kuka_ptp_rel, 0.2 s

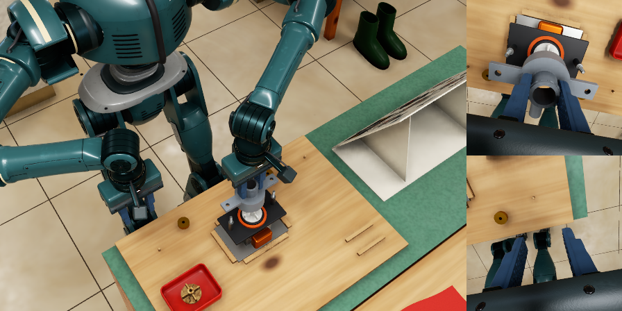R joints 89 54 -84 115 -89 95 -119, 411 -217 164, 0 0 -100, -1 -100 0, 44. L joints 110 6 -113 74 -65 77 61, 502 -3 181, 0 0 -100, -1 -100 0, 31. Torso joints 455. Base. Camera 959 -367 1103, -48 34 -81, 57 82 0

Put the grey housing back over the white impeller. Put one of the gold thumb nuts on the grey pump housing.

L: PTP_REL {A1 -0.49, A2 -0.20, A3 -0.16, A4 -0.64, A5 -0.21, A6 -0.16, A7 -0.37}
L: GRIP(21.9)
